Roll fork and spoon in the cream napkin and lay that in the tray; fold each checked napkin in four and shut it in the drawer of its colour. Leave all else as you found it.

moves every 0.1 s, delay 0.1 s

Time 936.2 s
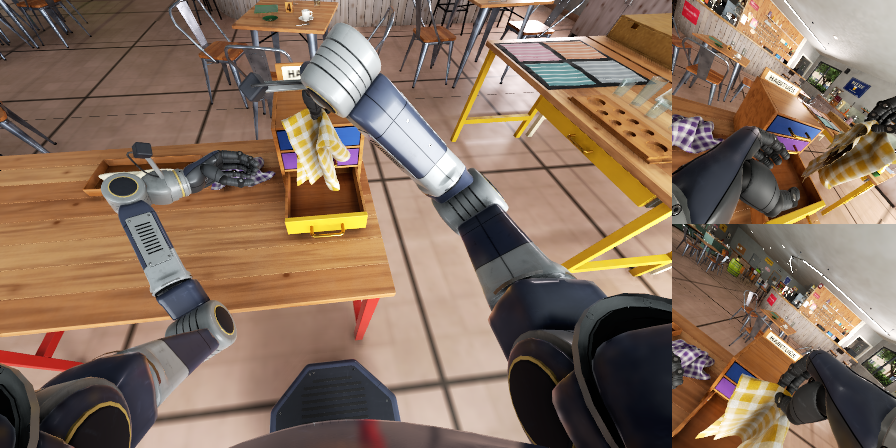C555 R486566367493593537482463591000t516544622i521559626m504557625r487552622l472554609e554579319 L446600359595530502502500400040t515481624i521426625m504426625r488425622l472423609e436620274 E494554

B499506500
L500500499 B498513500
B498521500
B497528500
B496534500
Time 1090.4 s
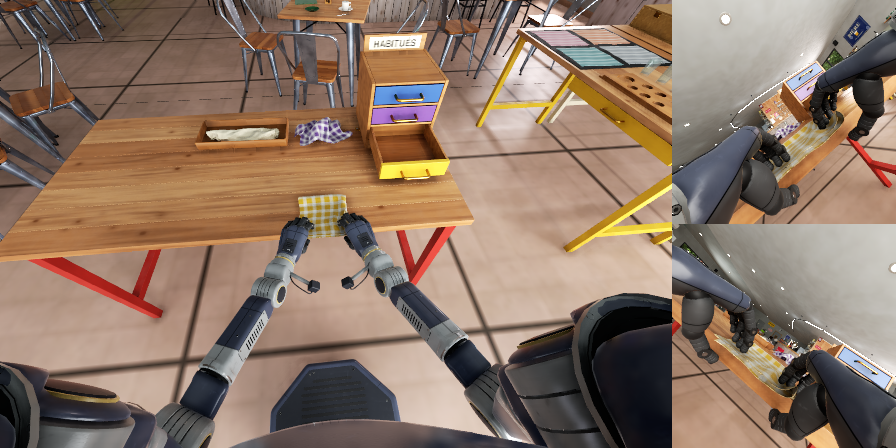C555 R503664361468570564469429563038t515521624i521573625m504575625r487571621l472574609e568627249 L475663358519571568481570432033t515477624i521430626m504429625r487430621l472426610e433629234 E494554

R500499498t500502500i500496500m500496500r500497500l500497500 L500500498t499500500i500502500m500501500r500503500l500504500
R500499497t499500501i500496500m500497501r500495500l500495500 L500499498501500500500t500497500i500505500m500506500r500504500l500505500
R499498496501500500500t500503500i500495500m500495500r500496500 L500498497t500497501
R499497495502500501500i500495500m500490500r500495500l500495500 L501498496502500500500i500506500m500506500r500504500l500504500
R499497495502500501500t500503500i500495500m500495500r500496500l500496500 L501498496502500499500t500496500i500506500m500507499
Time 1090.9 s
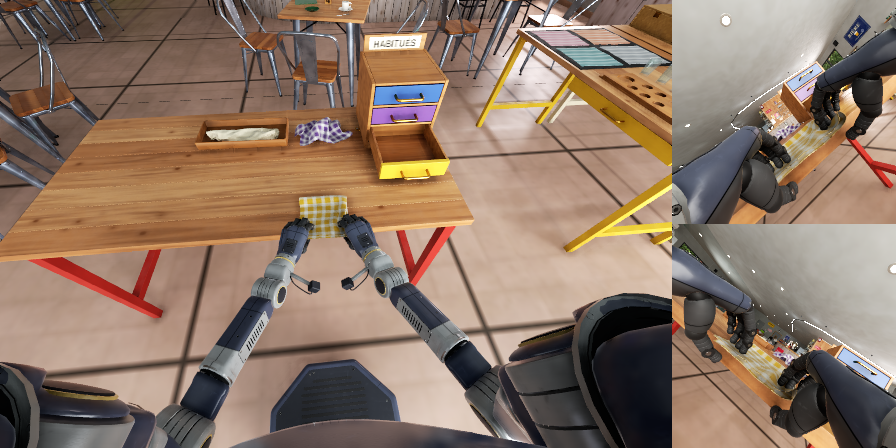C555 R503663360468570564469428562027t515527624i521569625m504569625r487565621l473567609e568627248 L475663357519570569481571433024t515473624i521434626m504433626r487435621l472434610e433629234 E494554

R500497496t500503501i500495500m500494500r500496500l500495500 L501498496502500499500t500495500i500506500m500507499r500504500l500504500
R499498497502500501500t500503500i500495500m500494499r500497500 L500498497t500495499
R499498498t500504500i500494500r500497500l500496500 L500498497502500500500t500495500i500505499m500506499r500504500l500504500
R500498498502500501500t500505500i500494500m500495500 L501499497502500499500t500496499i500505499m500502499r500506500l500506500
R500498498502500501500i500494500m500495500r500497500l500497500 L500499498502500499500t501485495i499510497m500505498r500506500
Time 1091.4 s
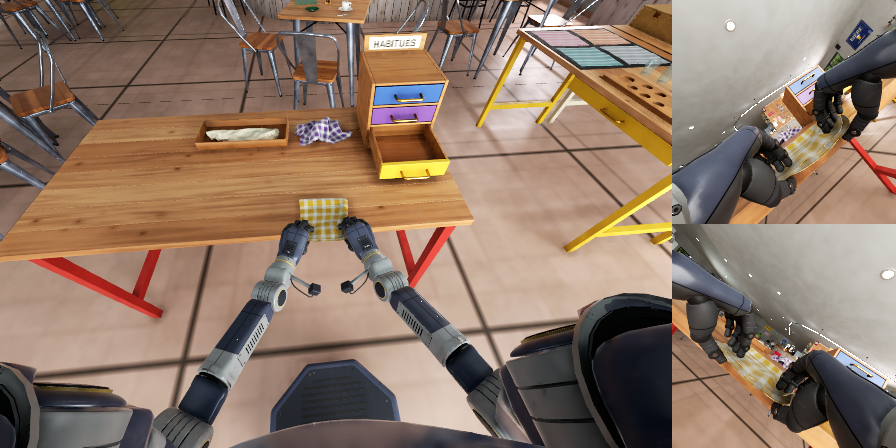C555 R502662359467567567471426560014t515532624i521561626m504561625r487560621l473561609e569627247 L475662356520567572482574436011t515466624i521440626m504440626r487441621l472439610e432629233 E494554

R500498498502500501500t500504500 L500498498t503475489i499516494m500508496r500505500l501505500
Rt500508498i500494498m500497499r500493500l500494500 L500498498502500500500t503474488i499517493m500508497
R500499499501500500500t502520493i499488495m500494497r500493500l500494500
R500499499501500500500t503529487i499482493m500491496l500494500 Lm501506498
Rt503527487i498482493 Lt502479490i499518493r500502500
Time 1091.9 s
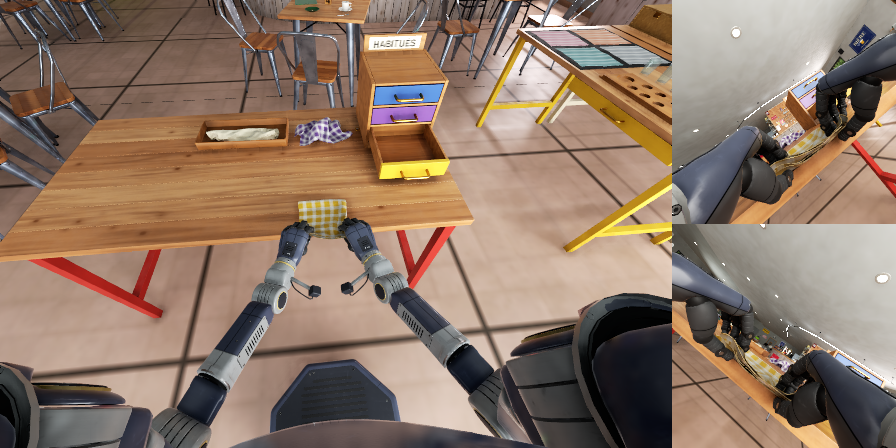C555 R502661359466564569472423558002t515540623i521557626m504557625r487552622l473554610e569627248 L475660356520564574482576438000t516457621i521442625m504443624r487446622l473445610e432629233 E494554

Lm501507497l500501500
Rt503526487i498480492m501492496r500499500 Lt502479490m500508497
Lt502478490i499519493
Rr500499500l500499500 Lr501502500
Rm501491496r500499500 Lt503478489i500520492l500501500
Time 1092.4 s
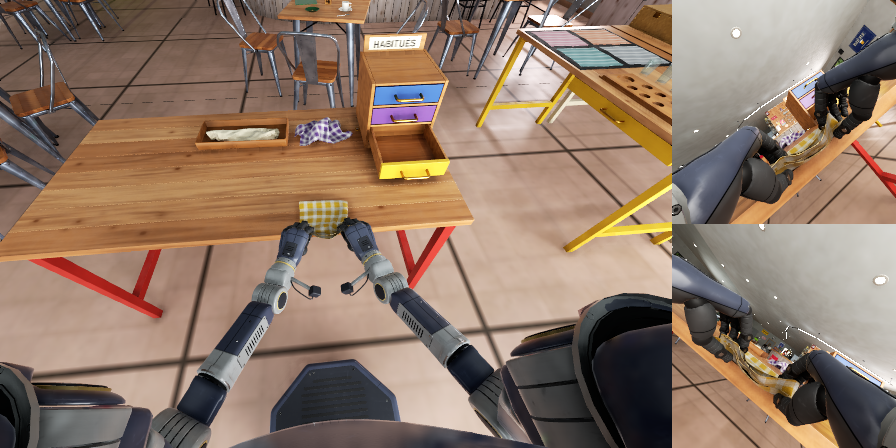C555 R502660359466564569472423557000t518542623i528555626m504556625r487550621l473552610e569627248 L475660356520564574482577438000t516457622i519441626m504443625r487447622l473446610e432629233 E494554

Ri491484493 Lt503477489m501509497r500503499l500502500
Lr500503499
hold
Ri497480492 Li497521492
hold
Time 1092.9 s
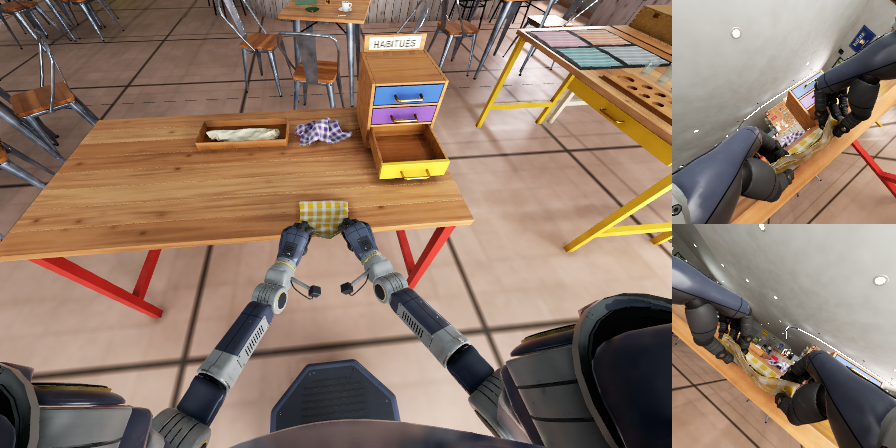C555 R502660359465564569472423557000t515544622i521557626m504556625r487549621l473551610e569627248 L475660356520564574482577438000t517457622i522442626m504443625r487448622l473448610e432629233 E494554

Lm500510496
Ri502479491m501491496
Lt503476488r500502499l500501500
L500501499
R501499499 L500498499
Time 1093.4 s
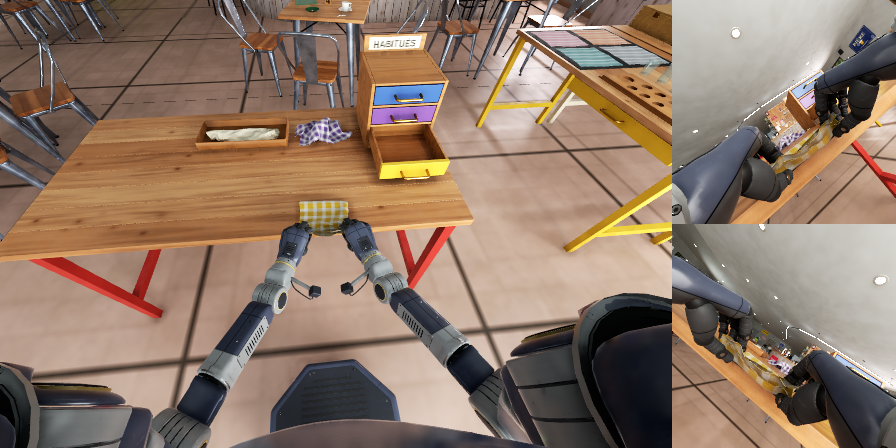C555 R502660359466564569472423557000t515544622i517558626m504555625r487549621l473551610e569627248 L475660356520564574482576438000t516457622i516442626m504444625r487449622l473449610e432629233 E494554

R501496499 L500495499
R501493499 L499492498r501502500
R500490498 L499491498i504521492
R501490498 L500491498
R501492498 L501492497r500501500
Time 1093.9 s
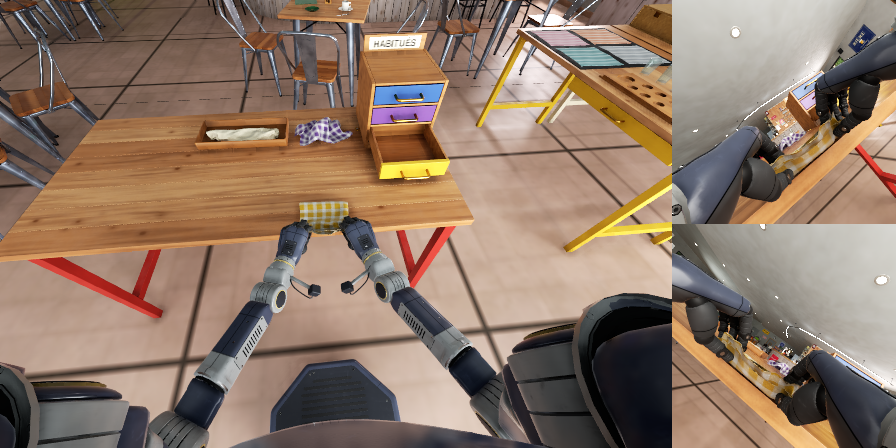C555 R502657358466564569472423558000t515544622i517558626m504555625r487549621l473551610e570627246 L475657355520565573482576438000t518457622i521442627m504444625r488451622l473449610e432629231 E494554

Li499522491m501509496
hold
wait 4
L499499499
hold
L499499499
